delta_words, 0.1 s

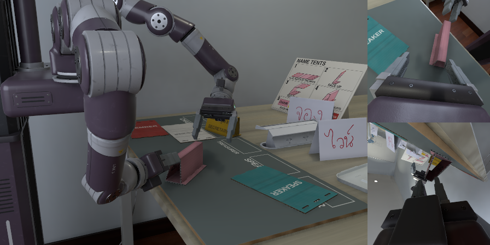R -36 316 771, 54 14 83, -72 58 37, 30. L 84 298 927, -25 69 -68, -93 3 37, 94. Base. Camera 400, 0 27 96, 100 0 0

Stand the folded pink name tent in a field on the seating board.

R left 6 up 5 away 3 tipnear 4 tipright 8 L left 22 up 14 near 19 tipaway 7 cw 2 tipright 2 B500500500
